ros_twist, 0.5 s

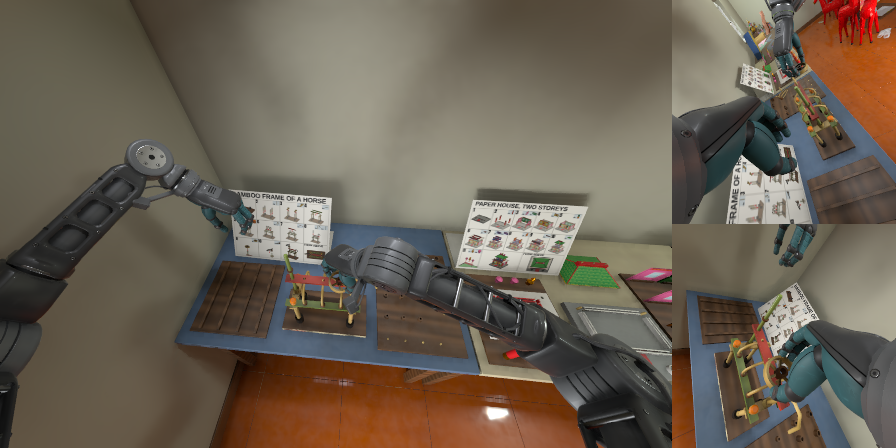R 488 21 346, 0 0 -100, 71 71 0, 47, tips 15 16 124, 24 76 125, 6 79 125, -10 42 58. L 581 306 402, 1 0 -100, -10 100 0, 34, tips 15 -22 124, 24 -72 126, 7 -72 125, -10 -40 66. Base. Camera 237 7 856, 64 6 -76, 9 -100 0

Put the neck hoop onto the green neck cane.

right_twist: {linear: {x: 0.052, y: 0.193, z: 0.129}, angular: {x: 0.01, y: 0.01, z: 0.00}}
right_gripper: {position: 0.032}
right_thumb: {thumb_x: 0.000, thumb_y: 0.000, thumb_z: 0.000}
right_index: {index_x: 0.000, index_y: 0.000, index_z: 0.000}
right_middle: {middle_x: 0.000, middle_y: 0.000, middle_z: 0.000}
right_ring: {ring_x: 0.000, ring_y: 0.000, ring_z: 0.000}
left_twist: {linear: {x: 0.000, y: 0.000, z: 0.000}, angular: {x: 0.00, y: 0.00, z: 0.00}}
left_gripper: {position: 0.034}
left_thumb: {thumb_x: 0.000, thumb_y: 0.000, thumb_z: 0.000}
left_index: {index_x: 0.000, index_y: 0.000, index_z: 0.000}
left_middle: {middle_x: 0.000, middle_y: 0.000, middle_z: 0.000}
left_ring: {ring_x: 0.000, ring_y: 0.000, ring_z: 0.000}
cmd_vel: {linear: {x: 0.000, y: 0.000}, angular: {z: 0.000}}
